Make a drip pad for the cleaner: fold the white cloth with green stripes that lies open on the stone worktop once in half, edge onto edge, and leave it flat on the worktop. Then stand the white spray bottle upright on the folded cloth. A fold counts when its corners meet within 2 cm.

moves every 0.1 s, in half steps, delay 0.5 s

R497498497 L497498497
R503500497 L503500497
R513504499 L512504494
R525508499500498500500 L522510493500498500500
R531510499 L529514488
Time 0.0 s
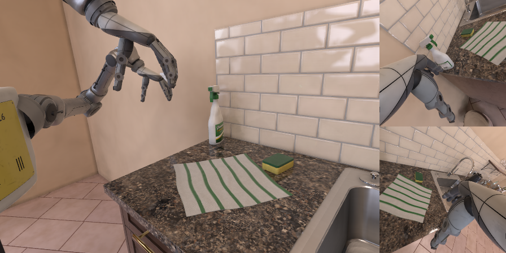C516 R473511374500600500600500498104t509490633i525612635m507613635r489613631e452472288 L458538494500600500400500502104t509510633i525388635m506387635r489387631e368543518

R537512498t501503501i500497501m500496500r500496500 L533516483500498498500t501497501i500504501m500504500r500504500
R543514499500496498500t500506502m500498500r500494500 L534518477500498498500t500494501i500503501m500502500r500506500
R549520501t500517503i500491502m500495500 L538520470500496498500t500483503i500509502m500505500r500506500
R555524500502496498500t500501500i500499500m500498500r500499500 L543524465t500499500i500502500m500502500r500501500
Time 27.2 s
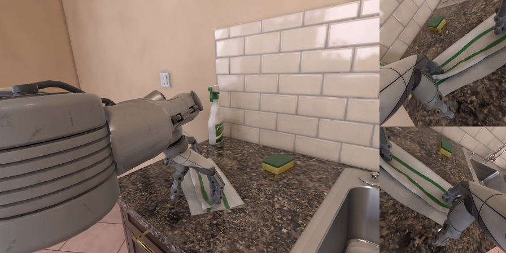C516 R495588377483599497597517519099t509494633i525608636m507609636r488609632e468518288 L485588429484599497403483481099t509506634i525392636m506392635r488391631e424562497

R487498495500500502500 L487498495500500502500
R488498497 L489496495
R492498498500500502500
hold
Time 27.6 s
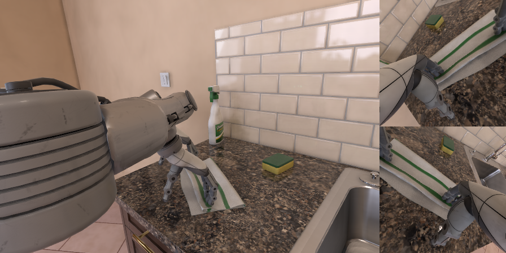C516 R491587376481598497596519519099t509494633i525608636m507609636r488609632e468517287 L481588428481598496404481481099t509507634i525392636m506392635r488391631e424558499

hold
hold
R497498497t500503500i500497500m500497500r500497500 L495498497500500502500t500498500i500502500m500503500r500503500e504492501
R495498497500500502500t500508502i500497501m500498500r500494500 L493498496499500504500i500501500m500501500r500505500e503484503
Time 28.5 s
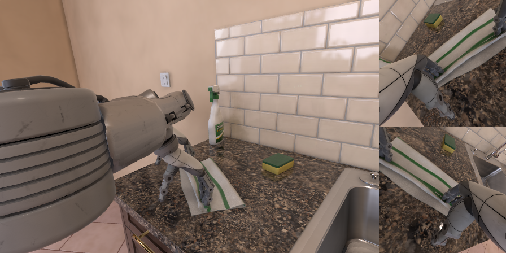C516 R489587376480598496596521518097t509494633i525607636m507608635r488609632e468517287 L478588427480598496404479481097t509506634i525392636m506392635r488391631e423558500

R491496496499500504500t501505500i500494500m500494500r500495500 L491498496499500504500t501495500i500504500m500505500r500505500
R491496496499500504500t501506500i500495500r500496500 L491496496t501493500i500504500m500505500r500505500e502492500
Ri500494500m500494500r500495500 L493496496499500504500t501492500i500504500m500506500r500505500e501484504
R494498499499500504500t501504500i500495500m500495500r500495500 Lt501492500i500507500m500505500r500505500e502486502
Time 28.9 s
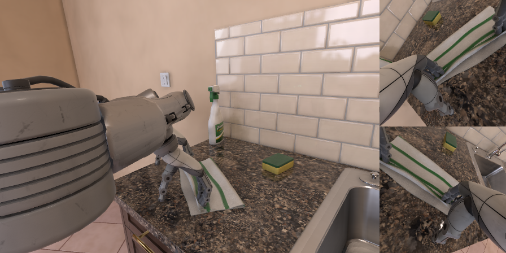C516 R487587376477597496596523518089t510499634i525604636m507604635r488605632e468517287 L477587427477597496405476481089t510501634i525396636m506396635r489396631e424555500

R496498499t501503500i500495500m500495500r500495500 L498498500500500502500t500497500i500504500m500505500r500505500
Rt501504500i500495500m500495500r500495500 Lt500497500i500504500m500505500r500505500
Rt501504500m500496500r500496500 Lt500498500i500501500m500501500r500504500
Rm500499500r500496500 Lt501486498i500508499m500503499r500504500
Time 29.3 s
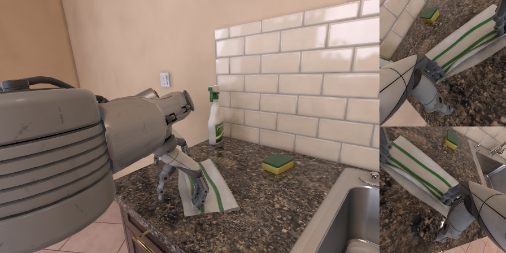C516 R486587375474597495595526518076t511505634i525597635m507598635r489598632e468517287 L475587426474596495406473481077t511495634i525402636m506403635r489403631e424554500

Rt501513499i500493499m500496499r500494500 Lt500501500i500501500m500501500r500501500
Rt500501500i500499500m500499500r500499500 Lt500497500i500502500m500503500r500501500
Ri500501500r500502500 Lt499506500i500498500m501500500r500499500
hold
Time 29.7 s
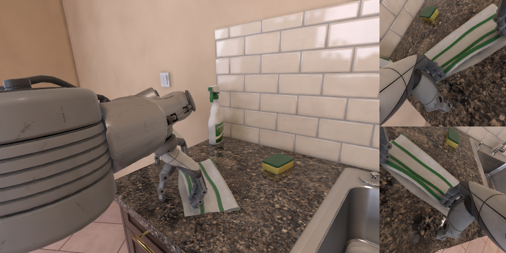C516 R485587375473596494594528518065t512510634i525591635m507591635r489592632e468517287 L475587427472596494406471481064t512489634i525408636m506409635r489409631e423552501

Lm500499500r500499500
Ri500501500 Lt500501500
Rt500501500i500499500m500499500r500499500 Lt500499500i500501500r500501500
R497494497t500504500i500498500r500496500 L498494498t500497500m500501500r500503500
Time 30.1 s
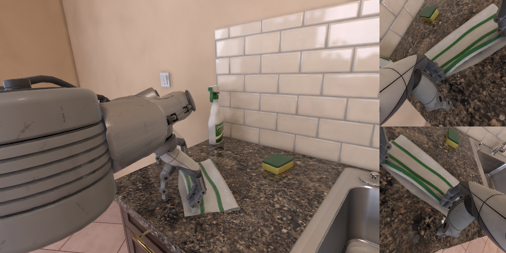C516 R485587375473596494594528518052t513518634i525585635m507588635r489586632e468517287 L475587427472596494406471481057t513484634i525412636m506412635r489412631e423552501

R497490497502498502500t500501500i500499500r500498500 L497490497t500499500m500501500r500501500
R496488499501498504500t500503500i500497500m500497500r500497500 L497486497502500502500t500497500i500503500m500504500r500502500
R496486499499500504500t500508499i500495500r500495500 L497484497501500504500t500493500i500504500m500502500r500504500e510478500
R498480500499500504500t500499500i500499500m500499500r500499500 L498482498499500506500t500500501i500501500m500501500r500501500e510474502
R498476498499500504500t500501500i500498500m500497500r500498500 L500478498t500499500i500502500m500502500r500503500
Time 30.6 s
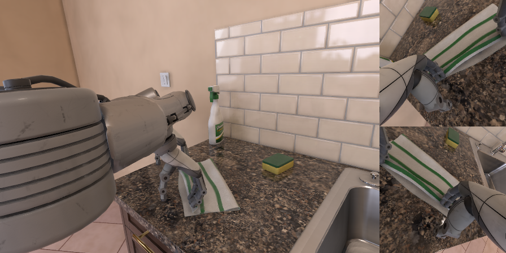C516 R485587375473596494594528518058t513514634i525588635m507588635r489589632e468517287 L475587427472596494406471481059t513486634i525412635m506411635r489412631e423552501

R501476496499500504500i501500500m500498500r500497500 L500476498499500504500t500497500i500505500m500505500r500504500
R503476497499500504500t501512498i500494499m500497499r500495500 L500474498i500505500e508472500
R502480498t500501500i500499500m500498500r500498500 L502478500500500502500t501496500i500505500m500505500r500504500e506472501
R502484498500500502500t500502500i500496500m500496500r500498500 L504484501500500502500t500493499i500504500m500502500
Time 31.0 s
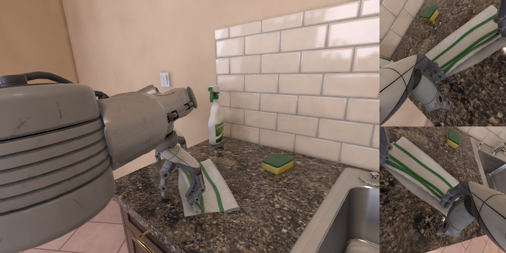C516 R485584375470595494594530519049t513519634i525584635m507585635r489584632e468516287 L474585426470595495407470481051t513482634i525415635m506414635r489415631e425550501

R500490498t500506500i500496500m500497500 L502490498500500502500t500501500i501500500m501500500r500501500
R500494498t500499500i500501500m500499500 Lt500501500i501500500m501500500
Rt500499500i500501500 Lt500501500i500499500m500501500
Ri500500501m500499500 Li499501500
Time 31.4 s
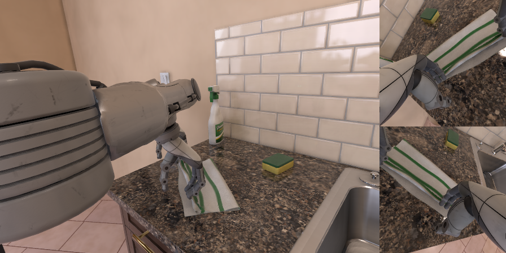C516 R485579375467594494593533518042t514523633i525581635m506583635r489580632e467514287 L475580426468594494407467482044t514479634i525419635m506419635r489419631e426545501

Rt499497500i500501500m500501500r500503500 Lt500501500i499499500m499499500r500498500
R500498500500498500500i500502500m500502500 L500498500500502498500t500503500i500497500m500498500r500497500
R506498501502494498500 L506496499500506498500
R510500502503490497500 L510496500499512496500m500499500
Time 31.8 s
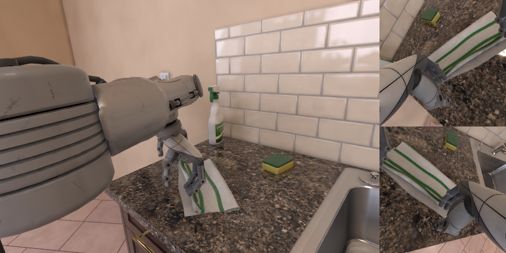C516 R486578375467594493592534518039t514524634i525579635m506580635r489579632e467514287 L476578426466594494408466482041t514478634i525421635m507420635r489421631e427543501

R514500501503486495500 L515498499499516496500
R517500506503482495500 L518498500499518494500
R523500507506478493500 L523498497498520491500
R527500508506476493500 L527498498498522491500
R529502509506476491500 L529498498498526491500
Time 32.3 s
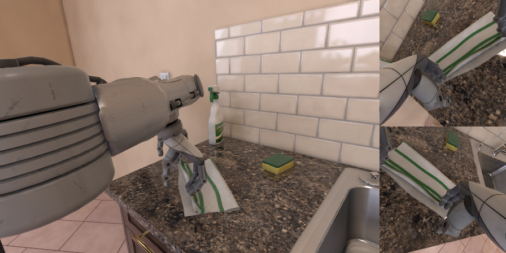C516 R487578376467594493592534520045t514521634i525581635m506582635r489582632e467514287 L476578427467594494407467483045t514480634i525419635m507419635r489418631e427543501

R529502509506474491500 L531500501498528489500
R531504509506472491500 L531504501499528487500
R530506511506470491500 L531506501497528487500
R529508509507470489500 L531508499496530489500
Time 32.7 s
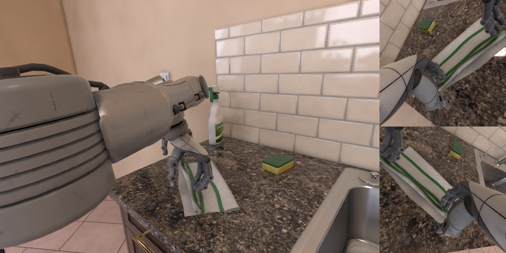C516 R491578377472596492590529533045t514520634i525582635m506582635r489582632e467515286 L481578427471596497404471496046t514480634i525418635m506419635r489418631e426543502

R527512508508472490500 L531512501498528489500
R525516508508474492500 L527514500498528489500
R521518507506474493500 L521518499498526489500
R515518505506476493500 L516520500498524491500
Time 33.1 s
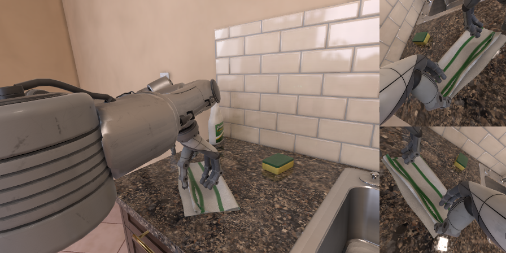C516 R498579379479597490583523551045t514520634i525582635m506582635r489582632e468519286 L488579428477597502404477516046t514480634i525418635m506419635r489418631e426545502

R510520502506480493500 L510520500498520491500
R505520497506484493500 L504518499497516493500
R500516498503486495500e499510496 L500516498499514494500
R498512498503488497500e500490500 L498512498499512496500
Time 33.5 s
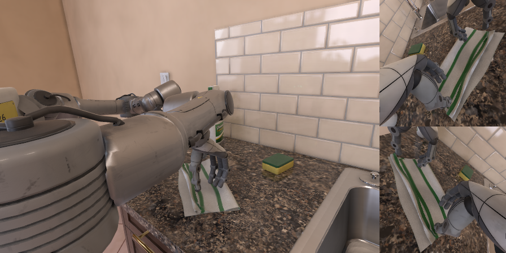C516 R505582381488599491571515568045t514520634i525582635m506582635r489582632e468524285 L495582428485599504408485537046t514480634i525418635m506419635r489418631e424547502

Re500486500
R497500497 L498500500
L497502497
hold
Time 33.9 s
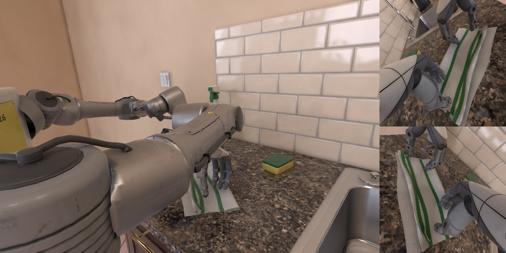C516 R508587382493600493560510579045t514520634i525582635m506582635r489582632e467530284 L499586428491600504414490551046t514480634i525418635m506419635r489418631e422550503

Rt500499500r500501500
R498502498
R497506497
R496508499
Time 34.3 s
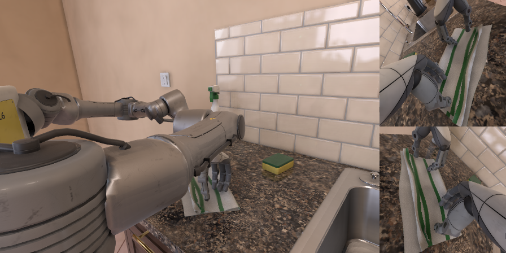C516 R508589382495600494556508582045t514520634i525582635m506582635r489582632e467527284 L499589428493600504417492555046t514480634i525418635m506419635r489418631e421551503

R498504500
R498502498
hold
R497500497
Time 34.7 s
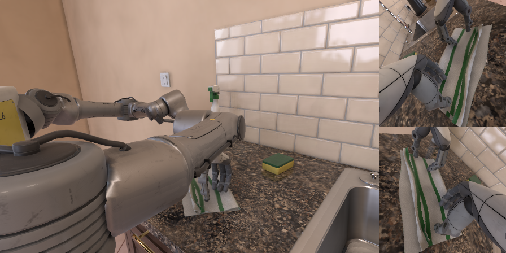C516 R508589382495600494556508582046t514520634i525582635m506582635r489583632e467528284 L499589428493600504417492555046t514480634i525418635m506419635r489418631e421551503

hold
R498502498
hold
hold
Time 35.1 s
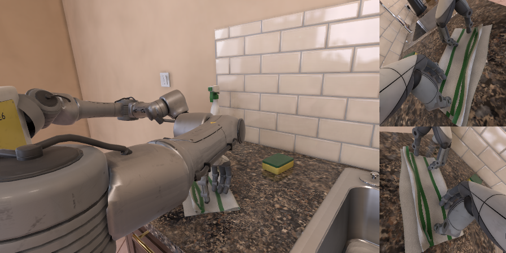C516 R508591382495600494556508582046t514520634i525582635m506582635r489583632e467528284 L499589428493600504417492555046t514480634i525418635m506419635r489418631e421551503

Ri500501500
hold
Rm500501501 L498498500
Ri500501501 L497498503
L498498508502502500500
L498498510
L498498510
Rm500501500 L499498512502500502500
Ri500502500 L496498516
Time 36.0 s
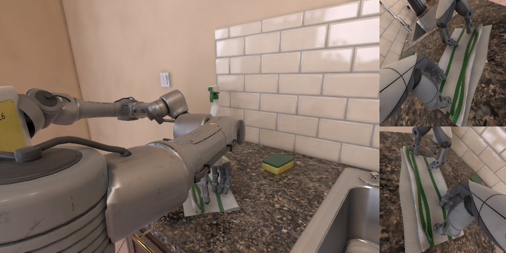C516 R508591382495600494556508582046t514520634i525582635m506582635r489583632e467529284 L499589428493600504417492555046t514480634i525418635m506419635r489418631e421551503

L496498516503500503500
L494496517503500503500
L493496521503500505500
L491496523
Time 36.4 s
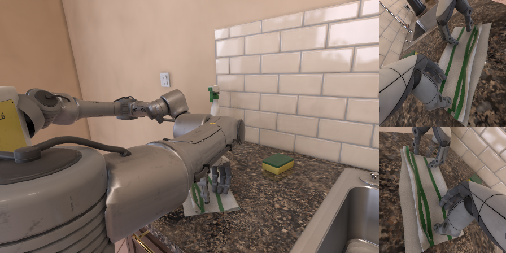C516 R508591382495600494556507582046t514520634i525582636m507582636r489583632e467529284 L499589430493600505418491556046t514480634i525418635m506419635r489418631e420550504

Rm500501500 L489496522503500503500
L485498519503500505500
L483498519503500505500
L480498516
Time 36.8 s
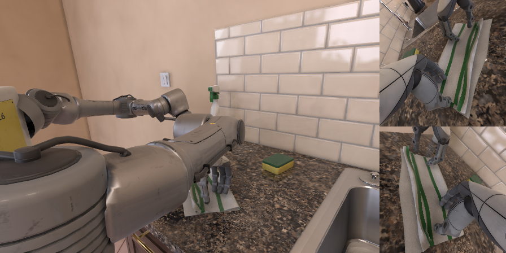C516 R508591382495600494556507582046t514520634i525582636m507582635r489583632e467529284 L498588434491599507418489556046t514480634i525418635m506419635r489418631e419548505

Ri500502499 L475500511502500502500
L472500504
L472500498
L471498493
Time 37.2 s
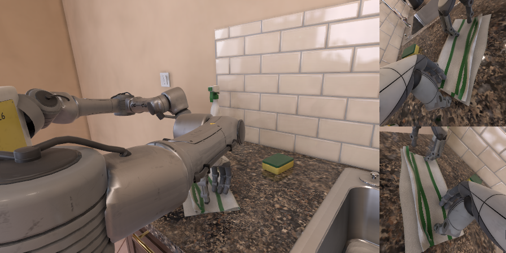C516 R508591382495600494556507582046t514520634i525582636m507582635r489583632e467529284 L496588439488599509418485556046t514480634i525418635m506419635r489418631e416545507

Ri500501501m500501501 L469498493
L469500493
L471500491
L475500492
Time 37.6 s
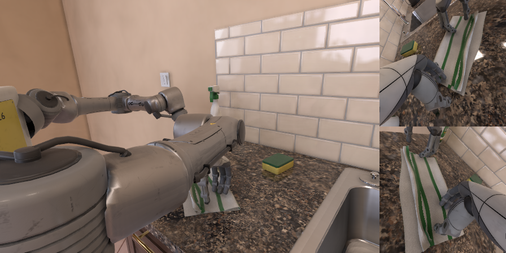C516 R508591382495600494556508582047t514520634i525583635m507582635r489583632e467529284 L491589442486599510418483555046t514480634i525418635m506419635r489418631e412542509

Ri499500500 L477500493
L479500491
L479500491
L481500492
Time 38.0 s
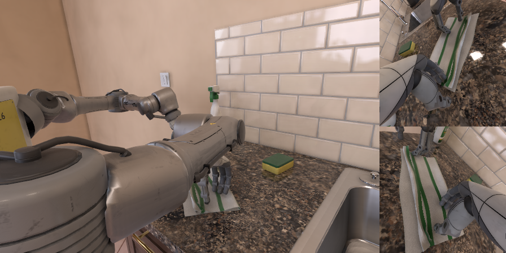C516 R508591382495600494556508582047t514520634i525583635m507582635r489583632e467529284 L485589441486599510418483555046t514480634i525418635m506419635r489418631e408541511

Ri501500500 L481498492
L483498492
L485498493
L489498493
